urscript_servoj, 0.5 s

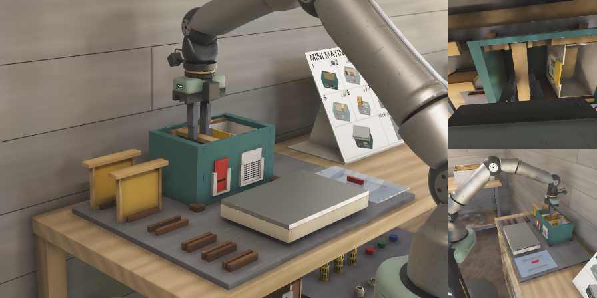R joints 65 45 -4 68 3 68 -9, 285 -591 146, 0 1 -100, -87 -49 -1, 23. Torso joints 530. Base. Camera 638 780 554, -27 -91 -30, -96 28 3
servoj([1.1420, 0.7808, -0.0667, 1.1883, 0.0574, 1.1797, -0.1572])
rq_move(202)
set_torso([0.530])
set_base([0.000, 0.000, 0.0000])

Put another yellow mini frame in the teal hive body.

rq_move(167)
